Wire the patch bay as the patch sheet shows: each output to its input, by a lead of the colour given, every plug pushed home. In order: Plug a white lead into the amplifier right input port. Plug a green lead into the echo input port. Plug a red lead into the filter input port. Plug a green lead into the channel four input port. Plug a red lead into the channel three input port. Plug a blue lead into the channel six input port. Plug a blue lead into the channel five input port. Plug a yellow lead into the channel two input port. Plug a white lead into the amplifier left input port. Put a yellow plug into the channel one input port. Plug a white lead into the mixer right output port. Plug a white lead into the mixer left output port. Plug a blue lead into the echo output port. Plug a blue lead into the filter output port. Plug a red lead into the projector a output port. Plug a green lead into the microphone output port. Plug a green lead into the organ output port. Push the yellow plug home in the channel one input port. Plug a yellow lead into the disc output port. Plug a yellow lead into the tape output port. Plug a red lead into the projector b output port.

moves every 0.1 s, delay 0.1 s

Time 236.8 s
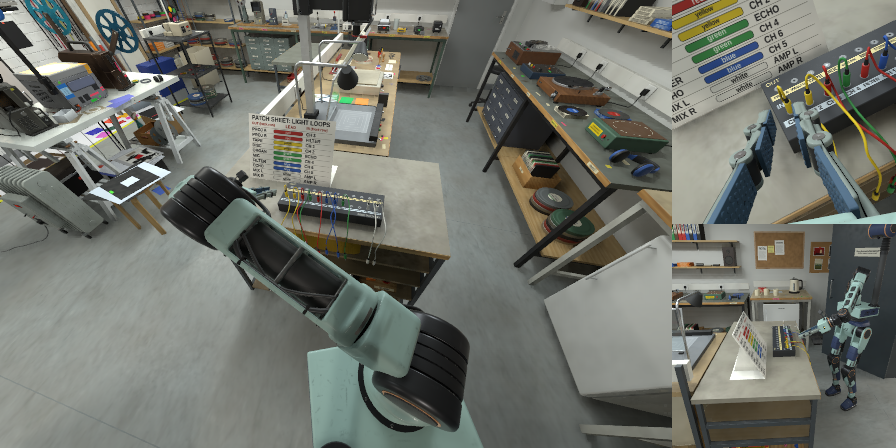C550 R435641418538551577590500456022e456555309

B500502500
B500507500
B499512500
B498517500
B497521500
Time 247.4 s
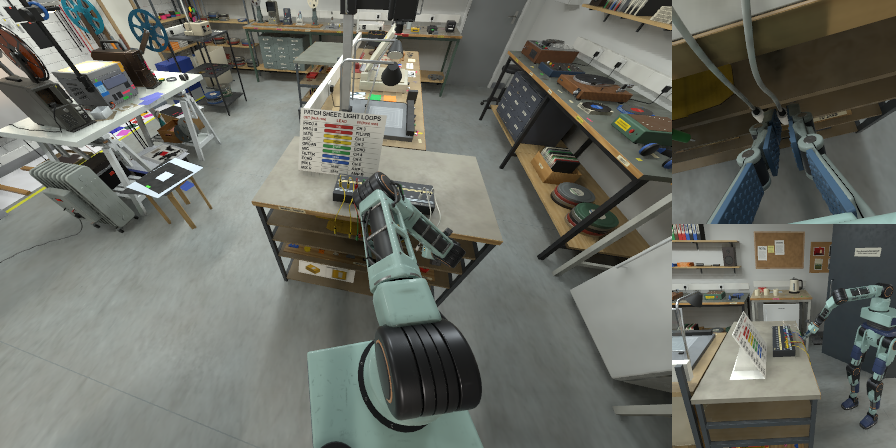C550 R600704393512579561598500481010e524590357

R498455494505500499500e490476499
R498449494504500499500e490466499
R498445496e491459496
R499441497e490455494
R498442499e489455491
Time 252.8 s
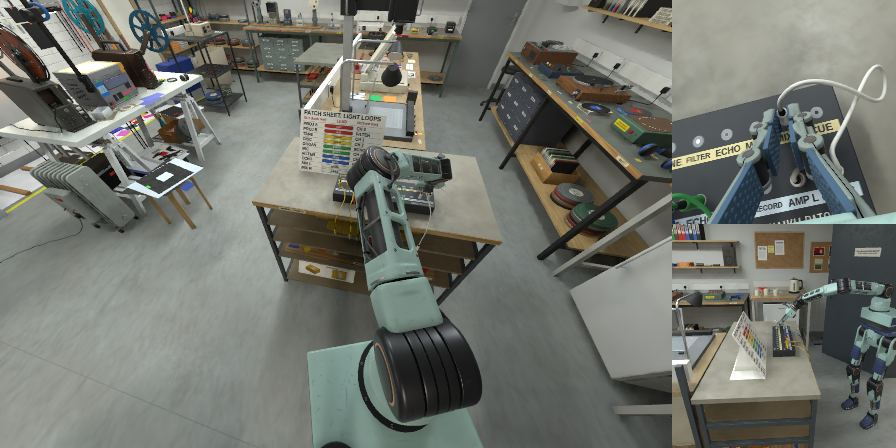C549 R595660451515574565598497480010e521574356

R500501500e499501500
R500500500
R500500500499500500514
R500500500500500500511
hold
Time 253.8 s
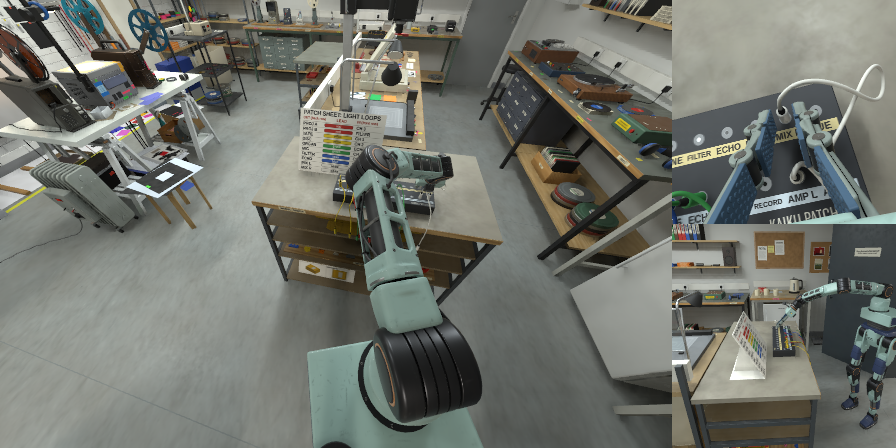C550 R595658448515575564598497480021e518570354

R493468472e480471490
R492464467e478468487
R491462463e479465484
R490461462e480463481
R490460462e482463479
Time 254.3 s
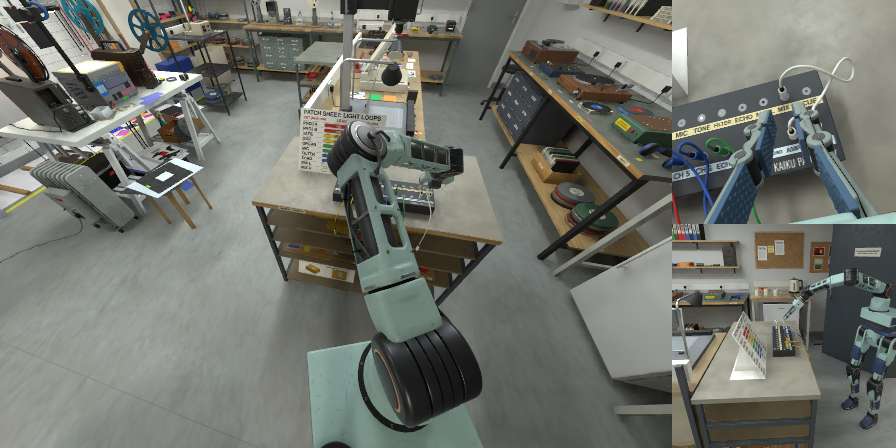C550 R591639431515575565598497480021e506552347

R491460463e483464477
R492463465e486468477
R494478478
R498492492
hold
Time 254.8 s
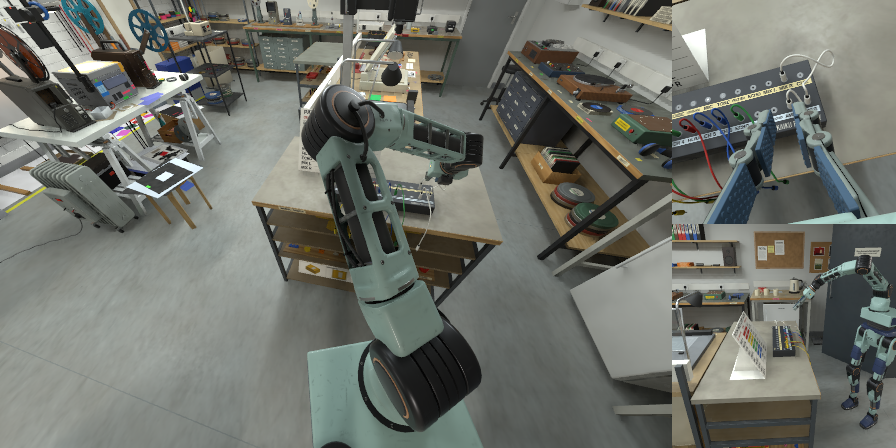C549 R587622415515575564598497480021e500539338

hold
R502511479498500501514
R504524459497500502500e503498500
R505530451496500502500e504502503
R504532455496499502500e506505506
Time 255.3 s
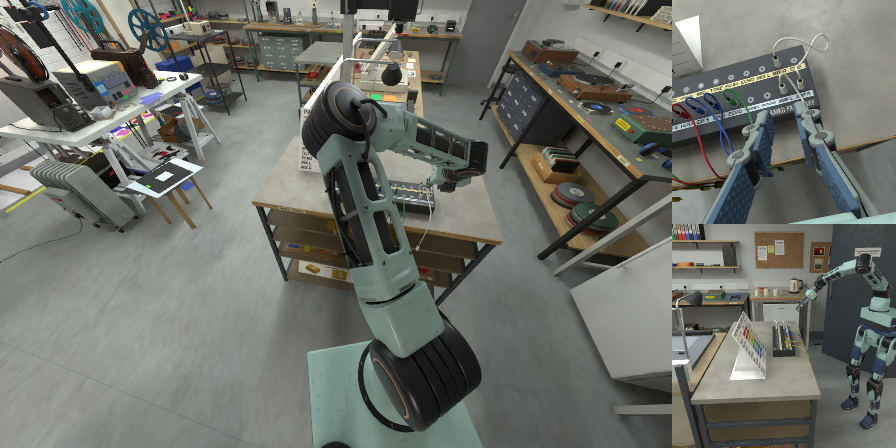C550 R588629404514577562598498480035e501539338

R503536461496499502500e509510510
R503539467497500501500e510515513
R503543474497500501500e511522516
R502548480e512529519
R501551488498500501500e512535519
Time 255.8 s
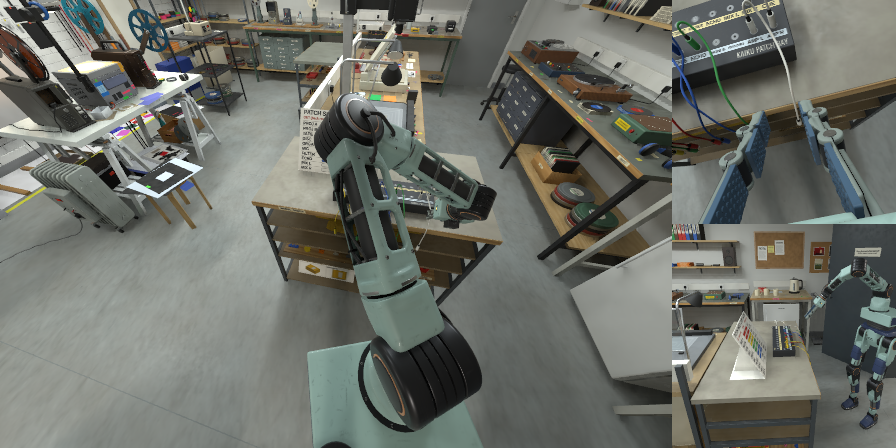C550 R590650386511581558598500481035e507549346

R501555494e512540519
R501556498499500501500e512543518
R501556499e511544515
R501555501e511544511
R501552503499500500500e510541508
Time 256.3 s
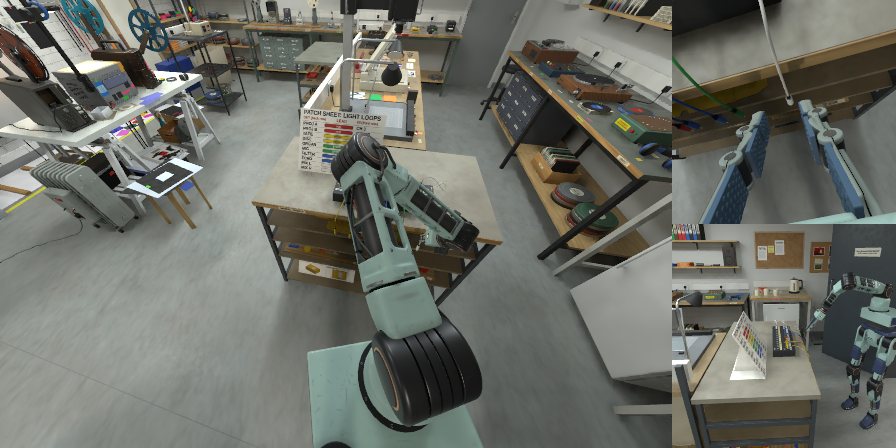C550 R590680384510582557598501482035e514572354

R502549505e509539506
R502546507e509537504
R502540511
R502530514
R502516510e504513500
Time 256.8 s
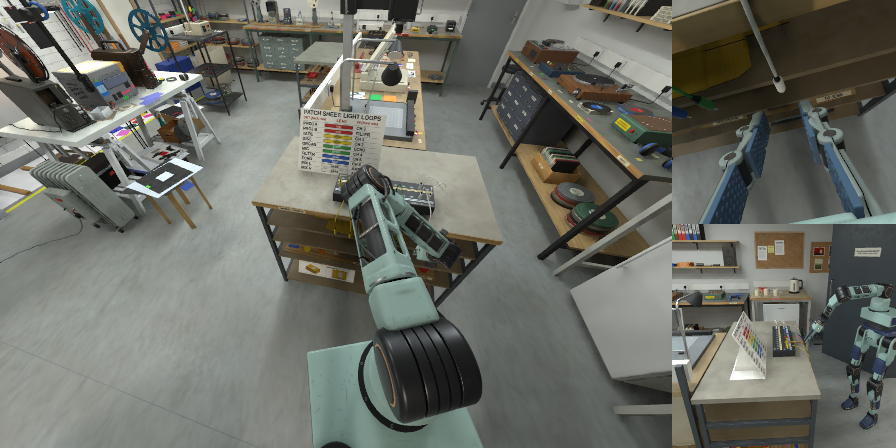C550 R591704388510582556598501482035e519590356

R500505503500500501500e500504500
Re500501500
R500500500500500500500
R501500501500500499488
R502501509
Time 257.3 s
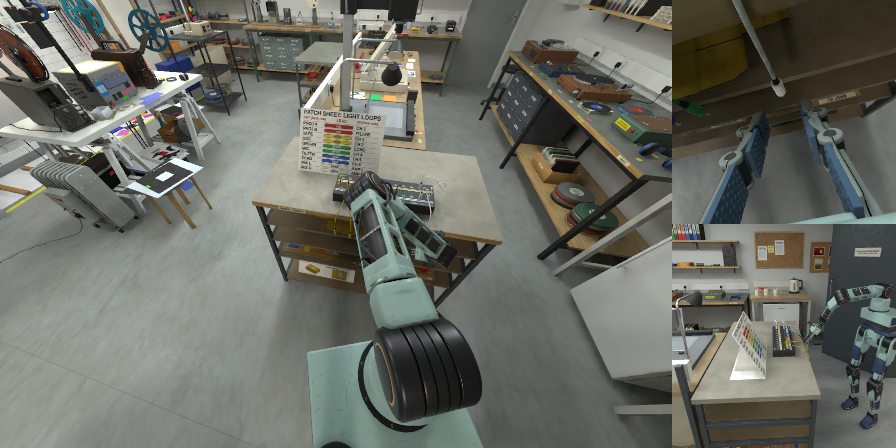C550 R592707390509582556598502481035e519591356

R504503517
R504503519
R504501515
R502500508
hold
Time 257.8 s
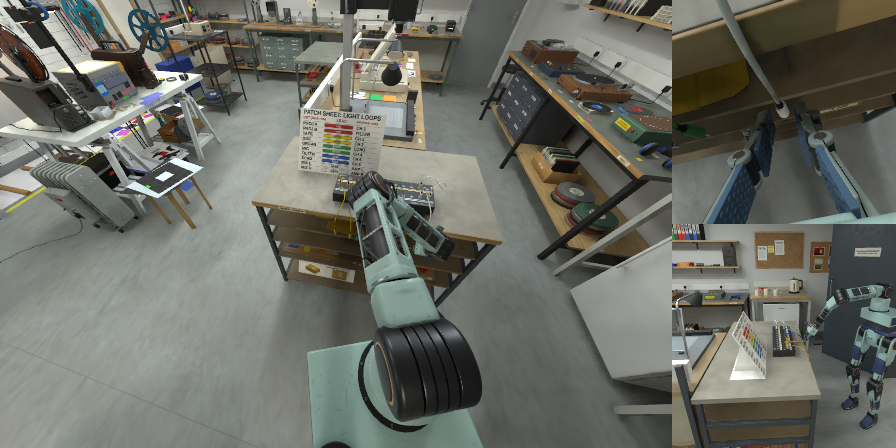C550 R593708397510582556598501482023e522591356

hold
hold
R500500500500500500476
hold
hold
hold
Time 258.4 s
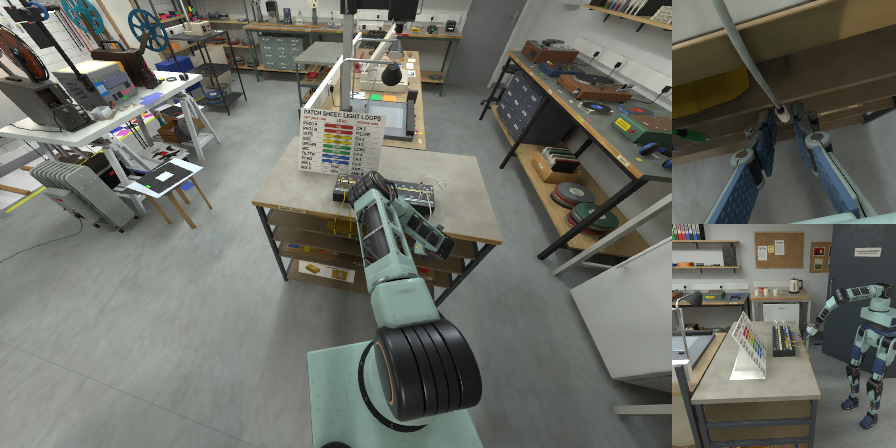C550 R593708397510582556598501481011e521591356

hold
hold
hold
hold
R499483495504500499500e490495499
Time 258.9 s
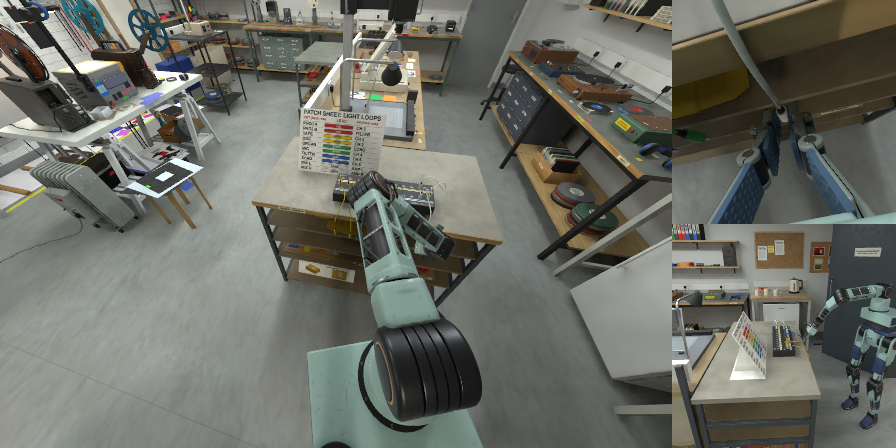C550 R593708397510582556598501481010e521591356

R498466490508500497500
R497453490507500497500
R498448493504500498500e488464497
R499443495e488458495
R499442497e490454492
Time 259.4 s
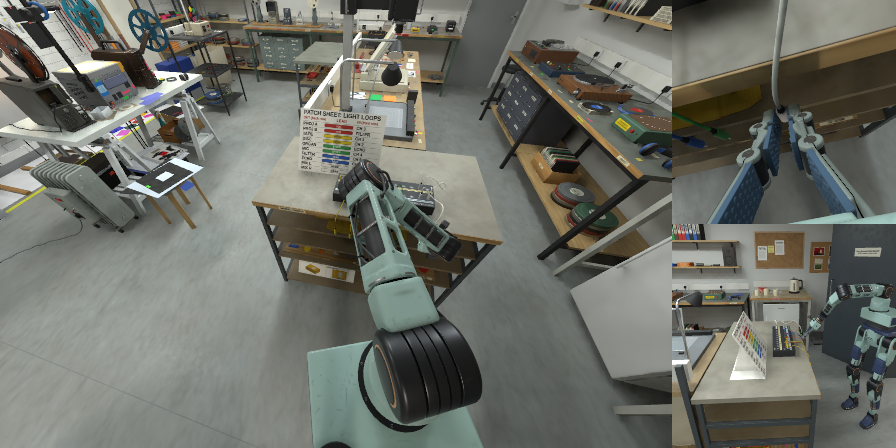C550 R592687393513576563598499481010e514576355

R499440501e491452489
R498441504e490453486
R496441508e489453483
R496443512e489456481
R495444517e489460479
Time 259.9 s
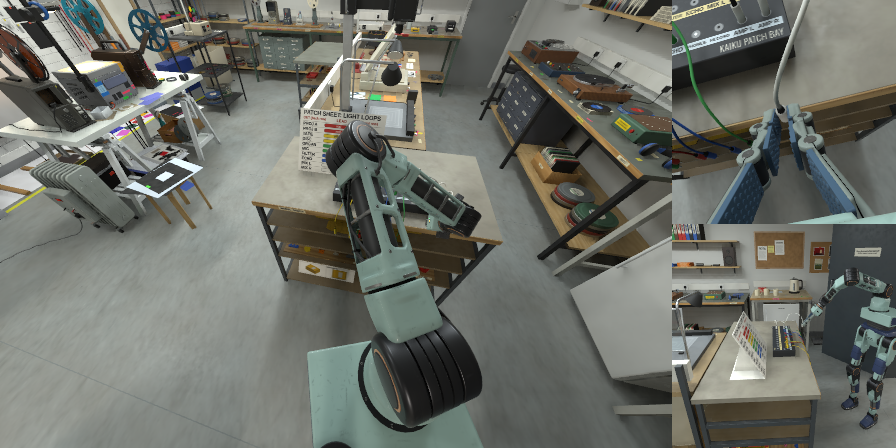C550 R591655395513576563598499481010e508551347

R495447522e490465479
R494452528501500500500e492473482
R495458534e494482487
R495468540e497493494
R496476546e501502502
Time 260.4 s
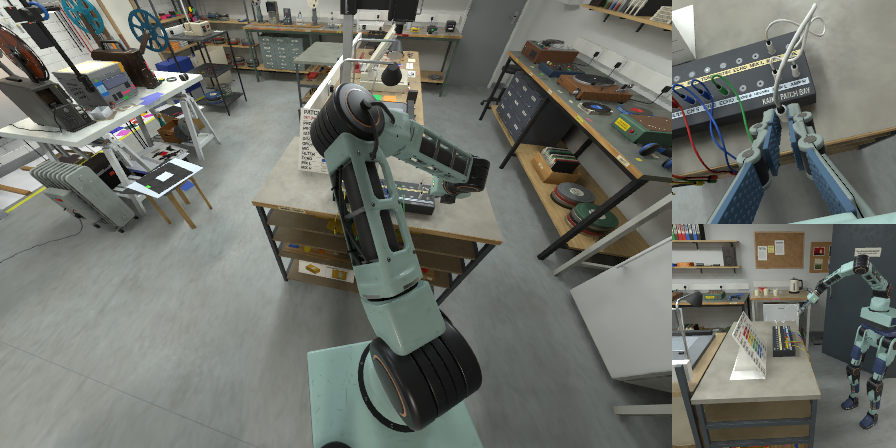C550 R588629410513576563598499481010e504539339

R498483553e505510509
R499489557e510517514
R499496555e512521516
R498500550e513523516
R499508543
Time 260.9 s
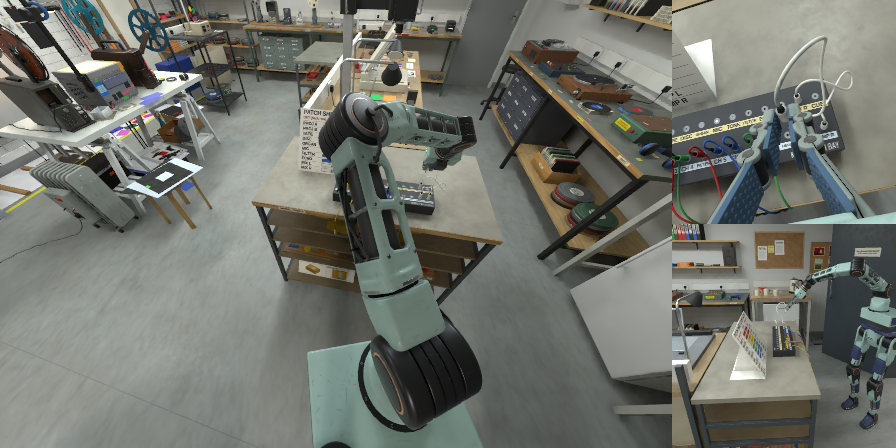C550 R587623438512577563598499481010e509548346

R499517533
R499526522
R500533513
R501538506
R501539502
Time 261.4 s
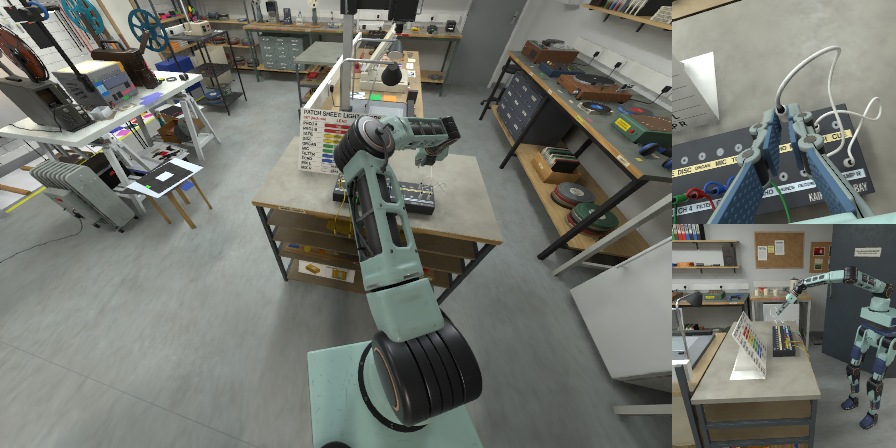C550 R586635452513576563598499481010e514559351

R501536500e501520506
R500534499e501520506
R499532499e501518505
R500528498
R500517498
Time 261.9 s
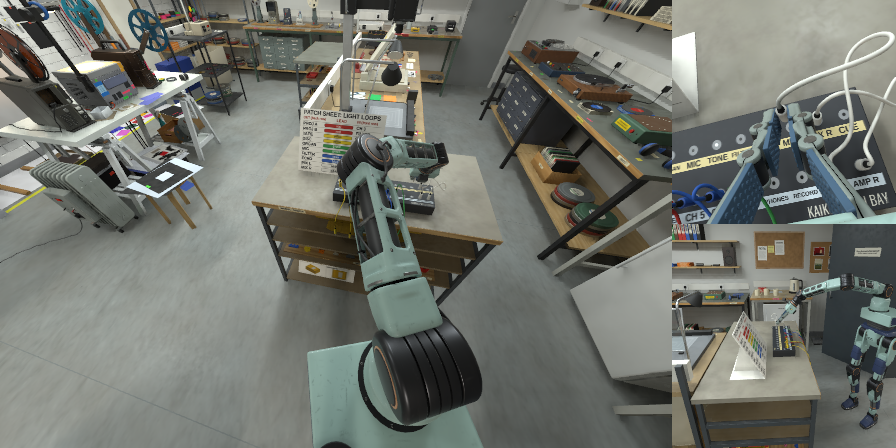C550 R586654452513576564598499481010e515569354

hold
hold
hold
hold
hold
